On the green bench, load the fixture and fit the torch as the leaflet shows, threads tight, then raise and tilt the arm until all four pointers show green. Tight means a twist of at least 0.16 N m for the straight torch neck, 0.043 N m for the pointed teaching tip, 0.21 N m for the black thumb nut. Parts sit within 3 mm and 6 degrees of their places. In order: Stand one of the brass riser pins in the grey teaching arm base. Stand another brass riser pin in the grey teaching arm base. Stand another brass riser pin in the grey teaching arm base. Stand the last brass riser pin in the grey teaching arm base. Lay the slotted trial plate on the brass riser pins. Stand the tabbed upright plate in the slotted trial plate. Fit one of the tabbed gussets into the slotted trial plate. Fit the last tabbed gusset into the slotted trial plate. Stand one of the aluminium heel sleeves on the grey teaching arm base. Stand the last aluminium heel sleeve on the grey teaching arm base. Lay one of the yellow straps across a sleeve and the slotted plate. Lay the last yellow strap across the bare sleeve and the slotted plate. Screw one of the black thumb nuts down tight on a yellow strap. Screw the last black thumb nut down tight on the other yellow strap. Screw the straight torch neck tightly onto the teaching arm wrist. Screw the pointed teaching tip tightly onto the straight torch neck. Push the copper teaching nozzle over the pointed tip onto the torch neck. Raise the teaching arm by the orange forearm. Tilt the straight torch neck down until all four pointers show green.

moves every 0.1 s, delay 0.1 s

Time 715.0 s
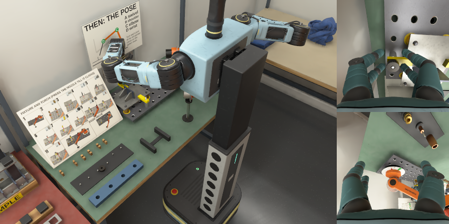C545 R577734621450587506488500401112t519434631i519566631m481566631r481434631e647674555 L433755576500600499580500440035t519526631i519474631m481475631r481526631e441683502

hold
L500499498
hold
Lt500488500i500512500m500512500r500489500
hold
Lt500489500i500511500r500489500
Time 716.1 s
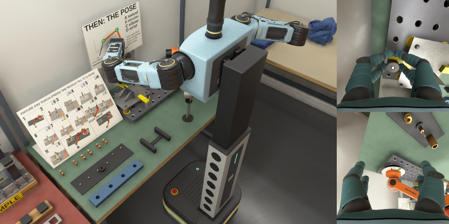C545 R577734621450587506488500401112t519434631i519566631m481566631r481434631e647675555 L433755577500600500584500446000t519508626i519496625m481481631r481520631e441684502

L502499497500515501500t500489495m500536479r500464480
L505499494500537501500i500516490
L506499491500558500500
L506499489500569500500r500464479e494495491
L504499487500572500500t500489494e494495491
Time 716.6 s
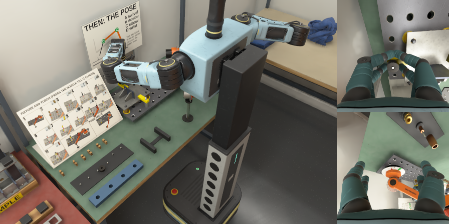C545 R577734621450587506488500401112t519434631i519566631m481566631r481434631e647675555 L434755576499600500560500420000t519508626i519497624m481481631r481520631e440684500

L501499486500573500500e494495491
L499499486499573500500e495496491
L496499487499573500500e495494492
L494499488500573500500
L492499489500573500500
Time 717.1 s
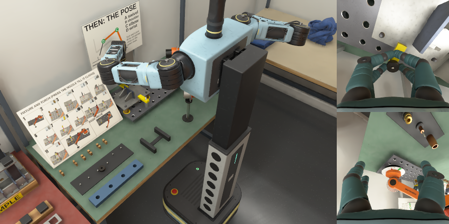C545 R577734621450587506488500401112t519434631i519566631m481566631r481434631e647674555 L435755571500600500459500409000t519507626i519497624m481481631r481519630e437682496

L490499491500573500500
L489499493500573500500
L488499496500573501500e499494501
L487499498500573501500
L488499501500573501500
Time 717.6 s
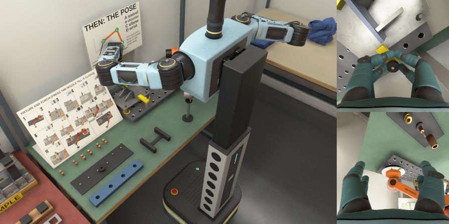C545 R577734621450587506488500401112t519434631i519566631m481566631r481434631e647675555 L431755568501600500400501494000t519507626i519497624m481481631r481519630e436681494

L489499503500573501500
L491499504500560501500
L494499502500538501500
hold
hold
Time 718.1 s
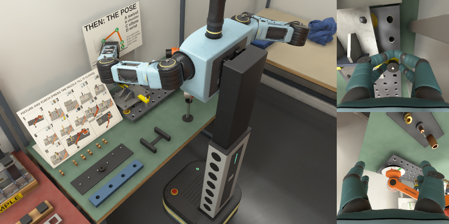C545 R577734621450587506488500401112t519434631i519566631m481566631r481434631e647675555 L427755570500600500436500577000t519507626i519497624m481481631r481519630e437680496

hold
hold
L500500498500500500500
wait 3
L499499498501498500500
L499498498501497500500t500494497i500511494m500530484r500470485
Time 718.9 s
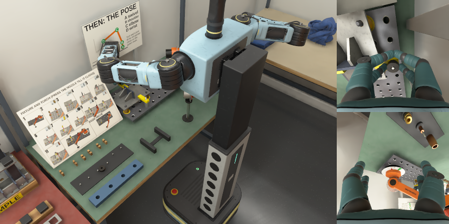C545 R577734621450587506488500401112t519434631i519566631m481566631r481434631e647675555 L427755570500600499440500580000t519507626i519497624m481481631r481520630e437680497

L500498498501495500500t500506502i500495502m500513494r500487495
L500499498500489500500t500516505i500480506m500497500r500503500
L503499496500470500500t500517505i500478507m500493501r500506501
L506499494500450500500i500481505m500493500r500507501
L510499494500435500500i500490502m500494500e498501494
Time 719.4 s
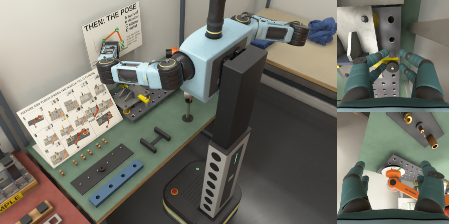C545 R577734621450587506488500401112t519434631i519566631m481566631r481434631e647675555 L427755569500600500424500565025t519522631i519481630m481477631r481523631e437680496

L511500495500429500500m500498500r500502500e499502496
L511499498500428500500e500502498
L512500500500427499500m500501500e501502500
L512499502500427499500
L511499504500427499500
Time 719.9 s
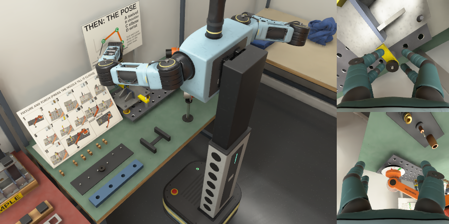C545 R577734621450587506488500401112t519434631i519566631m481566631r481434631e647675555 L432755568500600500405500468035t519525631i519475631m481474631r481526631e436681494

L508499506500428500500
L506500508500428500500e505505508
L504500509500427500500e505503510
L503500510501427500500e505502511
L500499510501427500500
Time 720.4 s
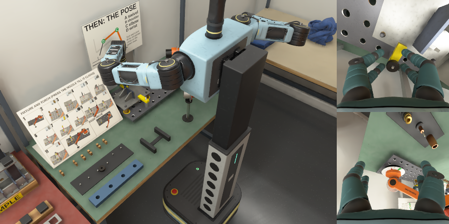C545 R577734621450587506488500401112t519434631i519566631m481566631r481434631e647675555 L435755572500600500483500402035t519525631i519475631m481474631r481526631e438683497

L498499510501428500500
L495499509500428500500
L494500507500432500500
L495500504500451500500
hold
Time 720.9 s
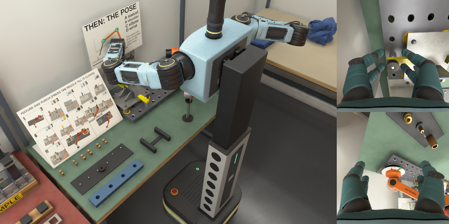C545 R577734621450587506488500401112t519434631i519566631m481566631r481434631e647675555 L433755576500600500576499435035t519525631i519475631m481474631r481526631e441685501

L499499499501491501500
hold
hold
L500500499
Lt500488500i500512500m500512500r500488500
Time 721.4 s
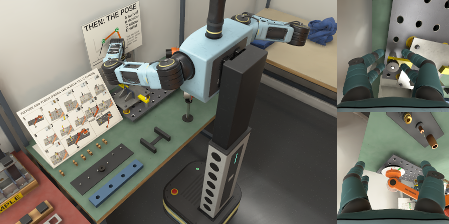C545 R577734621450587506488500401112t519434631i519566631m481566631r481434631e647675555 L433754577500600500585501447035t519525631i519475631m481474631r481526631e441686501

hold
L500499499500501500500t500491500i500509500m500509500r500491500
Lt500497498i500506497m500508497r500491497
L500500499t500492494i500516491m500521490r500478490
L500500499500501500500t500486491i500523486m500529484r500470484
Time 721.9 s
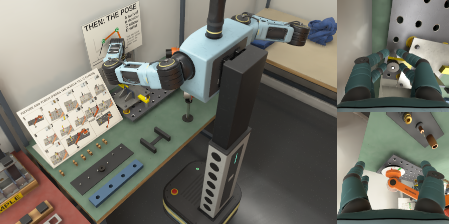C545 R577734621450587506488500401112t519434631i519566631m481566631r481434631e647675555 L433754577500600500584500446012t519514630i519486630m481480632r481521632e441685502

L500500498500502500500t500486492i500523487m500532483r500467482e499496501
L501499498t500489494i500517489m500534480r500464479
L502499497500515500500m500535480
L504499494500537500500i500516490r500464479
L506499491500558500500
